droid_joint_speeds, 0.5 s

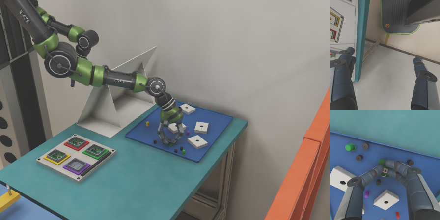R joints -25 20 55 -23 -41 -148, 585 -23 884, -3 -6 -100, -100 -7 3, 6, tips 0 -12 145, 12 9 146, -12 12 146. L joints -4 -49 124 0 -108 -1, 100 220 945, 12 -1 -99, -99 9 -12, 126, tips 0 75 145, 12 -74 147, -12 -74 147. Torso joints 832. Base. Camera 872 -1138 1695, -23 83 -50, 96 27 1

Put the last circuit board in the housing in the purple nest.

[0.00, -0.12, 0.35, 0.03, -0.24, -0.02, 0.98, 0.000, 0.000, 0.000, 0.000, 0.000, 0.000, 0.000, -0.003, -0.001, 0.00, 0.00, 0.00, 0.00, 0.00, 0.00, 0.00, 0.000, 0.000, 0.000, 0.000, 0.000, 0.000, 0.000, 0.000, 0.000, 0.000, 0.000, 0.000, 0.000]
